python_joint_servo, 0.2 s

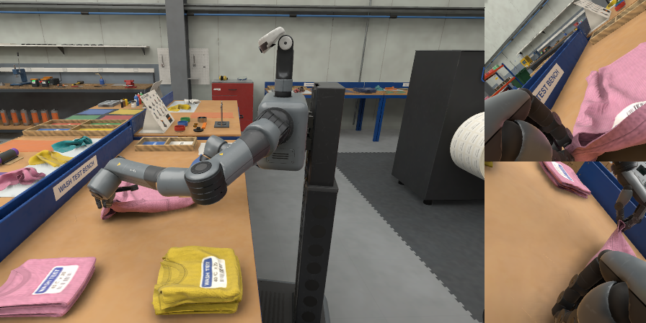R joints 14 21 -59 129 7 -81 26, 378 69 50, 2 1 -100, 71 71 2, 0, tips 19 48 121, 24 55 125, 6 49 121, -14 43 56. L joints 37 67 -41 91 109 -37 -43, 649 253 83, 21 -26 -94, -60 72 -34, 0, tips 16 -47 120, 24 -57 125, 6 -51 123, -13 -49 121. Torso joints 650. Base. Camera 29 1125 606, 14 -93 -35, -99 -15 1
right.servo_j([0.240, 0.365, -1.032, 2.248, 0.118, -1.417, 0.456])
right.gripper.move(0.000)
right.move_thumb(0.019, 0.048, 0.121)
right.move_index(0.024, 0.055, 0.125)
right.move_middle(0.006, 0.049, 0.121)
right.move_ring(-0.014, 0.043, 0.056)
left.servo_j([0.641, 1.175, -0.716, 1.593, 1.910, -0.645, -0.750])
left.gripper.move(0.000)
left.move_thumb(0.016, -0.047, 0.120)
left.move_index(0.024, -0.057, 0.125)
left.move_middle(0.006, -0.051, 0.123)
left.move_ring(-0.013, -0.049, 0.121)
torso.move(0.650)
base.move(0.000, 0.000, 0.000)

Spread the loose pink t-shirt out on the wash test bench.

right.servo_j([0.236, 0.353, -1.052, 2.221, 0.110, -1.398, 0.462])
right.move_thumb(0.021, 0.070, 0.109)
right.move_index(0.023, 0.037, 0.117)
right.move_middle(0.006, 0.041, 0.116)
right.move_ring(-0.013, 0.043, 0.056)
left.servo_j([0.607, 1.169, -0.698, 1.552, 1.937, -0.690, -0.829])
left.move_thumb(0.021, -0.069, 0.108)
left.move_index(0.022, -0.036, 0.116)
left.move_middle(0.006, -0.045, 0.120)
